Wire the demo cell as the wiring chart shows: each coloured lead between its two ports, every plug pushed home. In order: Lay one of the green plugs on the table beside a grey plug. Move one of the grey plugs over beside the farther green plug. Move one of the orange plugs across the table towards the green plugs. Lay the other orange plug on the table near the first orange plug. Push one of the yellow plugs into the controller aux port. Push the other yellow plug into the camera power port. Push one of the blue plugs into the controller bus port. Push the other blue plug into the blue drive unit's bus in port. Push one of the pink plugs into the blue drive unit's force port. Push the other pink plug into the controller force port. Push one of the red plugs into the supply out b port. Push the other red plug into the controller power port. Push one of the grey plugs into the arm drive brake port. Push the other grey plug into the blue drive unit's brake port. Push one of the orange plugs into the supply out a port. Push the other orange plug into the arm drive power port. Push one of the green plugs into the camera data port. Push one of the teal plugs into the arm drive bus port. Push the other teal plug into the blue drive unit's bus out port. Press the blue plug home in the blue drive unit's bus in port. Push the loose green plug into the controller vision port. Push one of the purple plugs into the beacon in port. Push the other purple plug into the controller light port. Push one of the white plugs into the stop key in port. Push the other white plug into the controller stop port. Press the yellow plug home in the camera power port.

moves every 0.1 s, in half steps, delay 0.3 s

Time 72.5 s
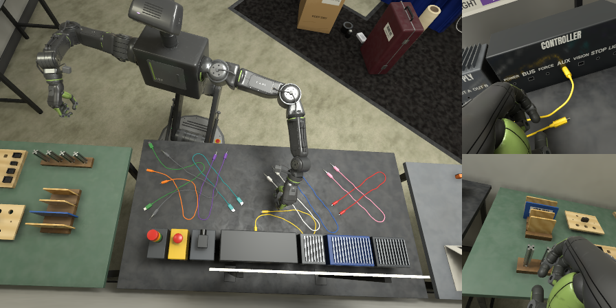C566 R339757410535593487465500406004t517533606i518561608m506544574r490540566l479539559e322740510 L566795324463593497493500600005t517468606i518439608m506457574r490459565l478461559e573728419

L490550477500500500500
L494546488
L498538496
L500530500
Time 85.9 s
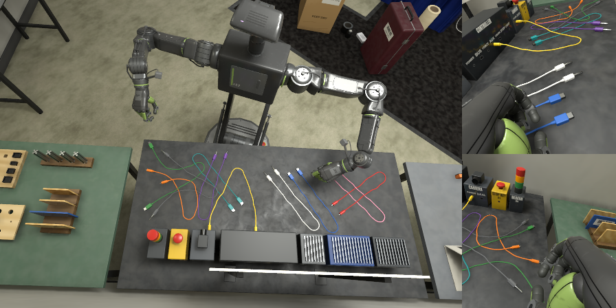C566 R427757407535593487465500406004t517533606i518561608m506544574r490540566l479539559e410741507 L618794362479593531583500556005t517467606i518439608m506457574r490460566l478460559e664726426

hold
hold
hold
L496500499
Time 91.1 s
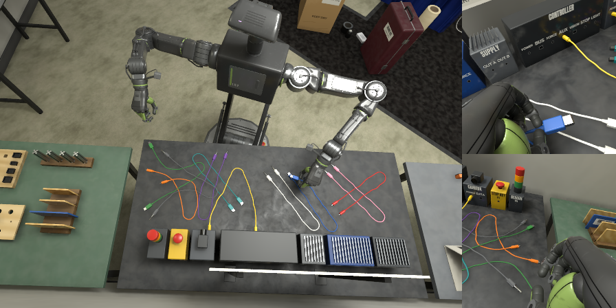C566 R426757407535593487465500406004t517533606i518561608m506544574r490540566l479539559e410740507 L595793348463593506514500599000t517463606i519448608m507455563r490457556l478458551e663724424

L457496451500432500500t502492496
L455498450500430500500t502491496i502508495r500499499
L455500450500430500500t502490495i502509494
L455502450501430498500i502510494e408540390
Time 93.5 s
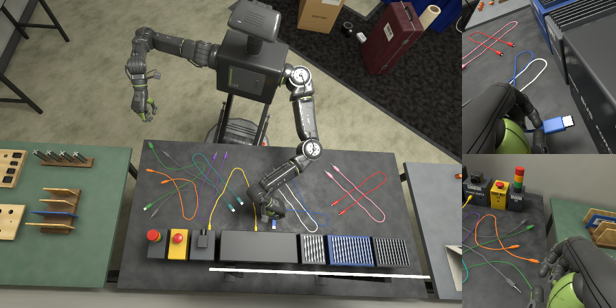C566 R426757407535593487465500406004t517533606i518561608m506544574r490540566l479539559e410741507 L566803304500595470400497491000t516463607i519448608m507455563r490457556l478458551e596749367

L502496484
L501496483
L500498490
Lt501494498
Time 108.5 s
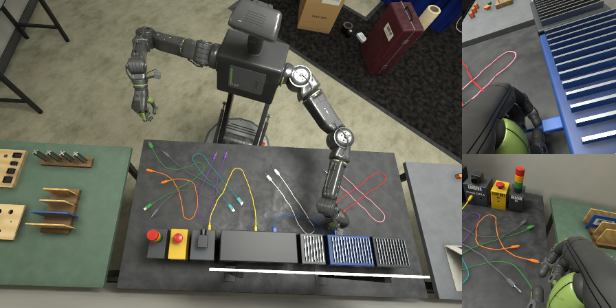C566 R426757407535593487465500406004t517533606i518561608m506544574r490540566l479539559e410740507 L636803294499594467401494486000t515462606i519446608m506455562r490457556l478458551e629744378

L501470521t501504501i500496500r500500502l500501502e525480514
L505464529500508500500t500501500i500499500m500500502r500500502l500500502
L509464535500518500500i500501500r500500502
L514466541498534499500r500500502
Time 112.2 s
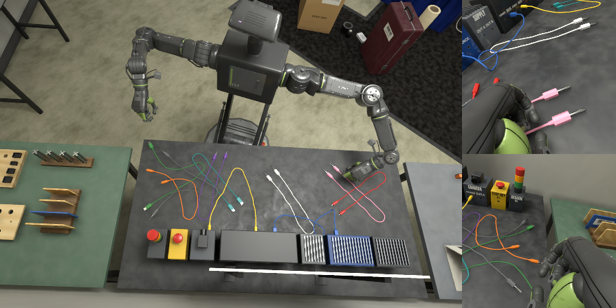C566 R426757407535593487465500406004t517533606i518561608m506544574r490540566l479539559e410741507 L661807367475593528573500568005t518468607i518439608m506457574r490460566l479461560e663730426

hold
hold
L488504503
L474510505500502500500
L472520504
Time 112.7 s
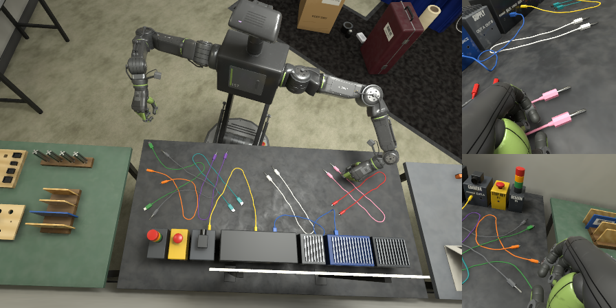C566 R426757407535593487465500406004t517533606i518561608m506544574r490540566l479539559e410741507 L661808367475593528573500568005t518468607i518439608m506457574r490460566l479461560e663730426

L478528503500502500500
L486528502
L494522501
L500512500
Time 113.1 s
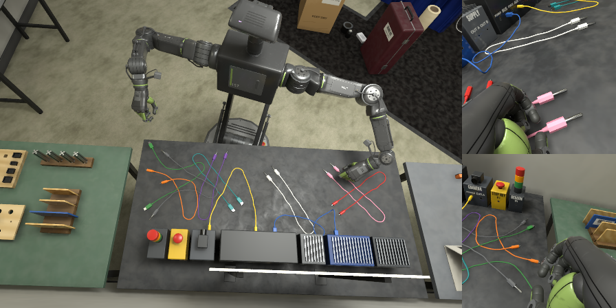C566 R426757407535593487465500406004t517533606i518561608m506544574r490540566l479539559e410741507 L657810368475593528574500567005t518468607i518439608m506457574r490460566l479461560e663730427

hold
L500500500
hold
Lt499497500i500504500
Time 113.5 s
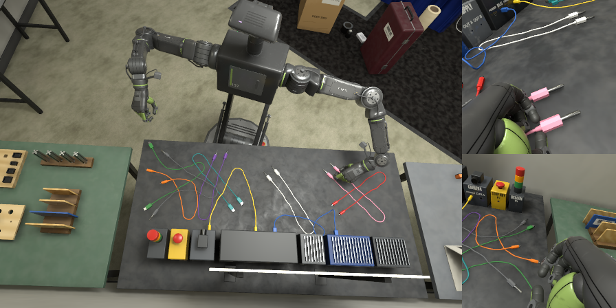C566 R426757407535593487465500406004t517533606i518561608m506544574r490540566l479539559e410741507 L655815368475593528574500567005t518468606i518439608m506457574r490460566l479461560e663731424

Lt500496500i501505500
Li501505500
Lt500497500i501505500
Lt500501499i500501499
Lt500498498i500504497m500500499r500500498l500500498
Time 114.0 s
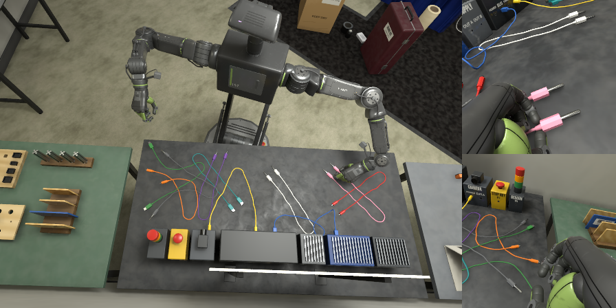C566 R426757407535593487465500406004t517533606i518561608m506544574r490540566l479539559e410741507 L655815368475593528574500567002t518466606i518442608m506457574r490460566l479461560e663731424

Lt500494496i501507495m500500497r500500497
Lt500496498i501504498l501500497
L498498499t500497499m500500497r500500497
L498492499i500502500m500500497r500500497l501499497
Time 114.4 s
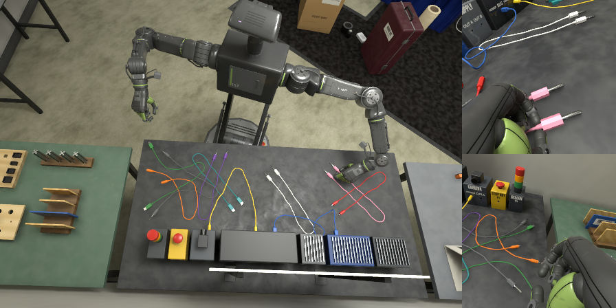C566 R426757407535593487465500406004t517533606i518561608m506544574r490540566l479539559e410741507 L655815368475593528574500567000t518465606i519444608m506457574r490460566l479461560e663731424

L498482499t500497499m500500497
L496468499m500500497r500500497l500500498
L494454498500496500500m500500497l500500498
L495448494500482500500i501503499m500500497r500499497l500500498
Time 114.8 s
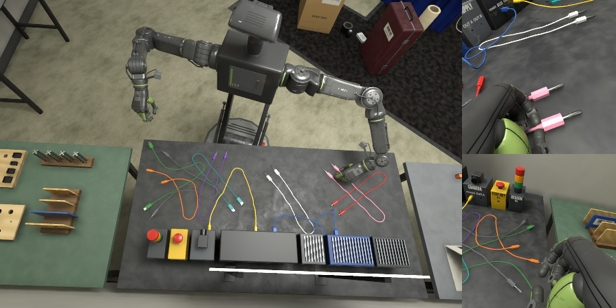C566 R426757407535593487465500406004t517533606i518561608m506544574r490540566l479539559e410741507 L655815368475593528574500567000t518464606i519446606m506457570r490460562l479460556e663730424

L495452491502466501500l500499498
L489454481500450503500m500499498
L481452470499438502500
L474454459500432500500t501496499i500503499r500499499l500499499
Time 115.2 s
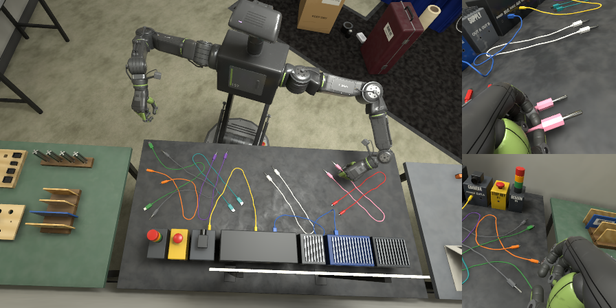C566 R426757407535593487465500406004t517533606i518561608m506544574r490540566l479539559e410741507 L655808368475593527573500569000t517464606i519446607m507456566r490460559l479460554e664730431

L470462451502430501500t501495498i500504498
L469474448500434503500t501494498i500505498m500500499
L471484452499442502500t501493497i501506497r499499499
L475488458500448500500t501492496i501507497
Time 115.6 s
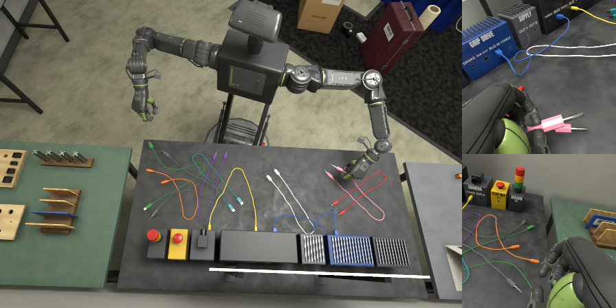C566 R427757407535593487465500406004t517533606i518561608m506544574r490540566l479539559e410741507 L652798362466593515540500592000t517464606i520446607m507456564r490459558l479459552e665727444

L477492464500458500500t501491495i501508496r499499499l500500499
L481496472499466502500
L481498475499470502500t501493497i501505497m500499499e495474474
L480498477500472503500t501496499i501503499r500499500
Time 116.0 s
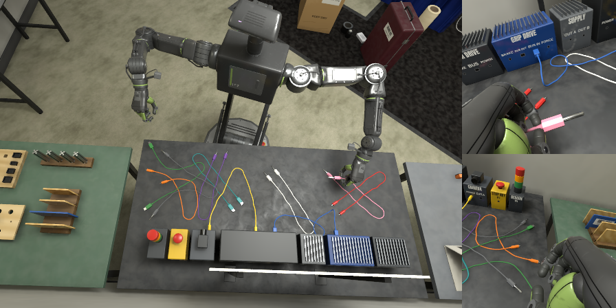C566 R426757407535593487465500406004t517533606i518561608m506544574r490540566l479539559e410741507 L645793350463593497490499600000t517463606i519447607m507456563r490458556l478458552e664718444

L481496475502470501500
L481498470502462501500t501496498m500500501l501500501
L479498461500456500500
L476500456498450499500t501495497i500505497
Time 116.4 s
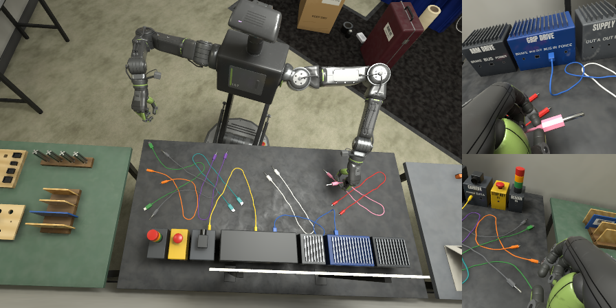C566 R426757407535593487465500406004t517533606i518561608m506544574r490540566l479539559e410740507 L641792344464593488468500595000t517463606i519447607m507455562r489457556l478458551e663712438

L471500447500440500500i500505498
L465502440500432500500t501494497i501506497
L465504437501428498500t501493497
L465508437501428498500t501492496i501507496
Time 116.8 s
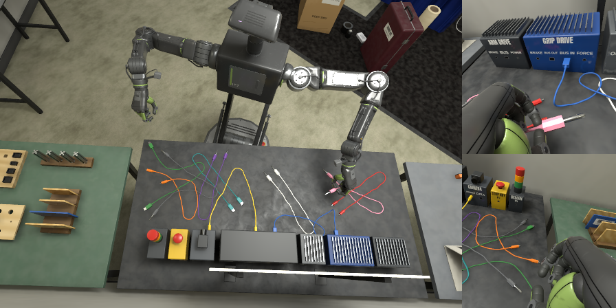C566 R426757407535593487465500406004t517533606i518561608m506544574r490540566l479539559e410741507 L637792336470593478440499580000t517463606i519447608m507455563r490457556l478458551e664719431

L467512439500428500500t501491495i501508495m500500499l500500499
L467516444502432501500t502490495i502509495e428548388
L474518455503444500500
L481520462501458498500
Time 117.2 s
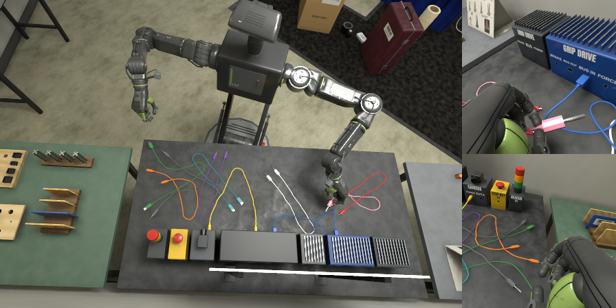C566 R426757407535593487465500406004t517533606i518561608m506544574r490540566l479539559e410741507 L630793322485593465408500540000t517463606i519447608m507455563r490457556l478458551e658731409

L489528466500476500500
L493532467500490500500t501492496i501507496
L498522480t501494498i501505498
Lt501493497i501506497
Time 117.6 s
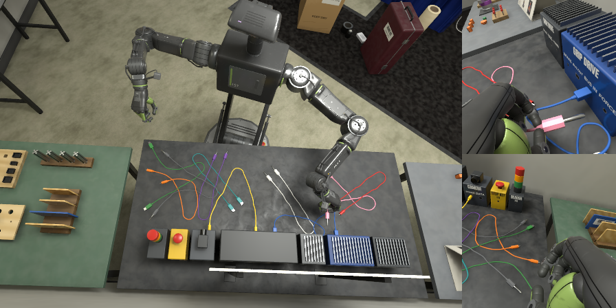C566 R426757407535593487465500406004t517533606i518561608m506544574r490540566l479539559e410740507 L626797311500593462400500499000t517463606i519447608m507455562r490457556l478458551e643740390

L502498501500500500500t501494497i501505497
Lt501495498i501504498
Lm500500501l500500501
hold
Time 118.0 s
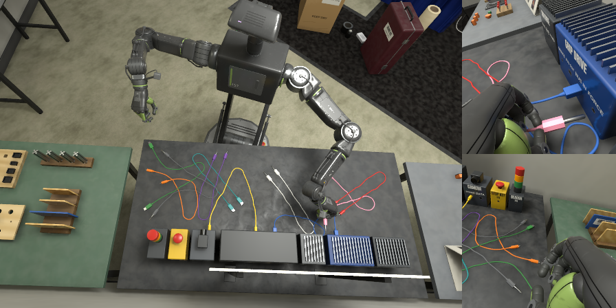C566 R426757407535593487465500406004t517533606i518561608m506544574r490540566l479539559e410740507 L625802306502593463400500495000t517463607i519447608m507455562r490457556l478458551e638743385

hold
hold
L502498504
hold
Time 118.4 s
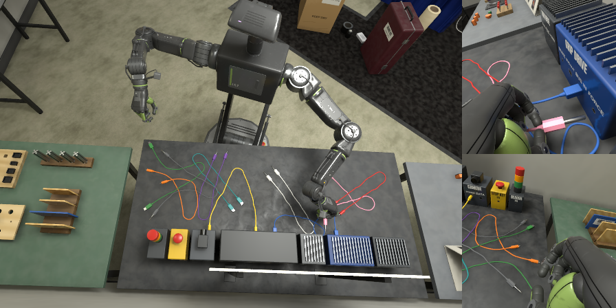C566 R426757407535593487465500406004t517533606i518561608m506544574r490540566l479539559e410740507 L625802306502593463400500495000t517463607i519447608m507455563r490457556l478458551e638743385

hold
L501498498500498500500
L505508491500492500500
L505516484500486500500
L504512482
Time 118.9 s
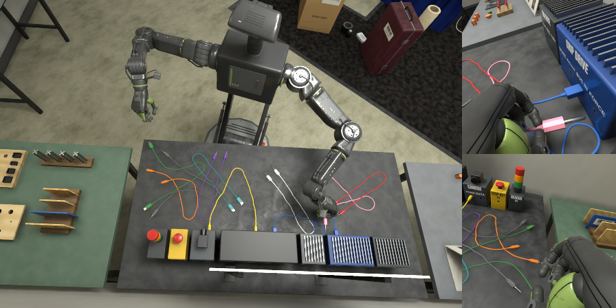C566 R426757407535593487465500406004t517533606i518561608m506544574r490540566l479539559e410740507 L625802306502593463400500495000t517463607i519447608m507455563r490457556l478458551e638743385

L501502483
L501496483497498500500
L499496484
L500498490500500500500
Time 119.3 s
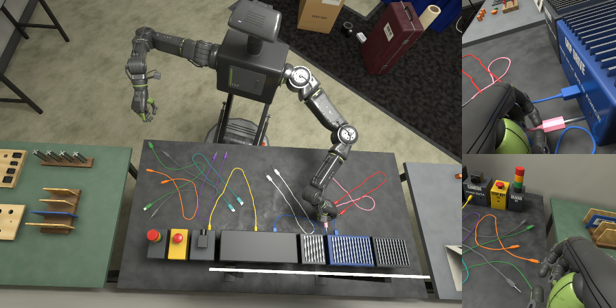C566 R426757407535593487465500406004t517533606i518561608m506544574r490540566l479539559e410740507 L626804303505593463401500488000t517463607i519447608m507455563r490457556l478458551e635745382

hold
hold
hold
L499496494
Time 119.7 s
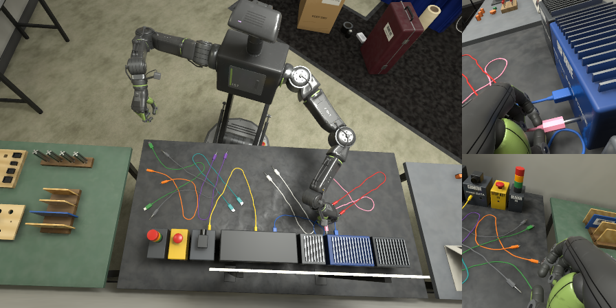C566 R426757407535593487465500406004t517533606i518561608m506544574r490540566l479539559e410740507 L626804300505593463401500487000t517463607i519447608m507455563r490457556l478458551e632745381

L497496485500498500500m500501501r500501501l501501501
L495496481t501496498
L495496481t502495498
L496498482500498500500t502495497i501505497
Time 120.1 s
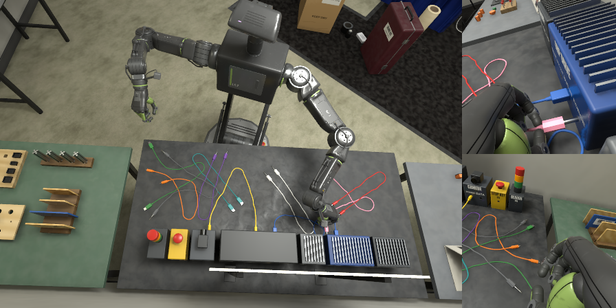C566 R426757407535593487465500406004t517533606i518561608m506544574r490540566l479539559e410740507 L626804299505593463401500487000t516463607i519447608m507455563r490457556l478458551e631746380

L496498479t502494497i501506497l500499499
L496496482497500500500t502494497m500499499r500499499
Lt502493497i501507496
hold
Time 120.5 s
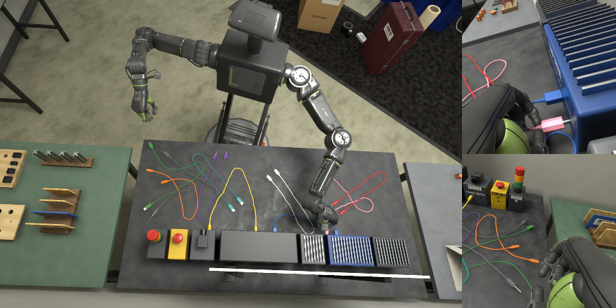C566 R426757407535593487465500406004t517533606i518561608m506544574r490540566l479539559e410740507 L626804296506593464401500485000t516463606i519446608m507456564r490458557l478459552e628746378

Lr500500499
hold
hold
L494498485
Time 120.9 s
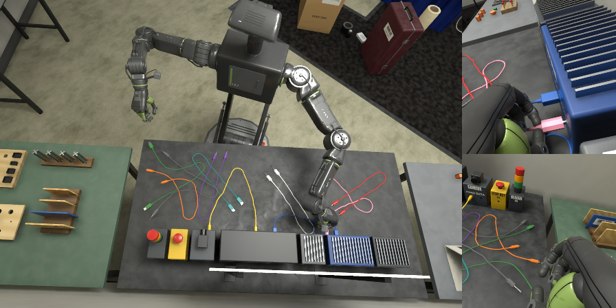C566 R426757407535593487465500406004t517533606i518561608m506544574r490540566l479539559e410740507 L625804295506593463401500485000t516462606i519446608m507455563r490457556l478458551e627746377

L492498478
hold
hold
L495496486
L496496489
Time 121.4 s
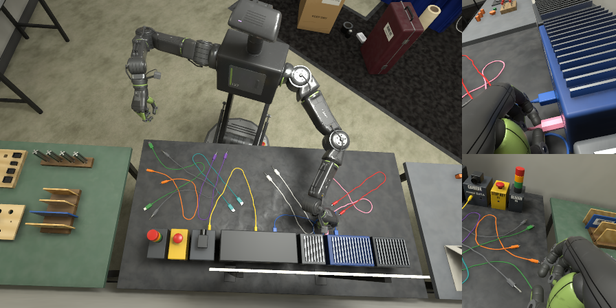C566 R426757407535593487465500406004t517533606i518561608m506544574r490540566l479539559e410740507 L625804294506593463401501485000t516462606i519446608m507455563r490457556l478458551e625746376

L495496496t502497498i501505498m500500502r500501502l501500501
L498498503t502502500i500498499m500500504r500501504l501501502
L498498506t501505501i499494499m500501506r500502508l501502507e507492501
L497496508t501506501i499494499m500501508r500501505l500502504
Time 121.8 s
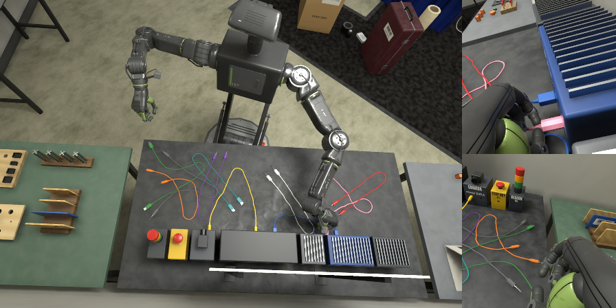C566 R426757407535593487465500406004t517533606i518561608m506544574r490540566l479539559e410740507 L625804294506593463401500485000t516461606i519445608m507455563r490457556l478458551e625747376

L499480514t501506501i499495500
L503468525500502500500t501503500m500501504r500500502l500500502
L507462531500512500500t500500499i500500501m499500502
L511464534500524500500i500501500r500500502
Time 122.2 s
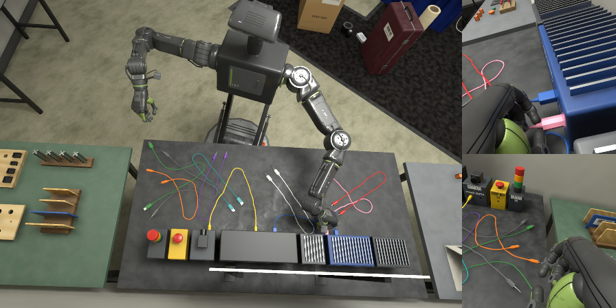C566 R426757407535593487465500407004t517533606i518561608m506544574r490540566l479539559e410740507 L625804294505593462401500486002t517465607i518440607m507456570r490459563l478460556e626745377

L516466541500542500500t500499500r500500502l501500501
L520470549500558500500m500500501r500501501
L526474561500574500500r500501501l500500501
L532478570502586501500
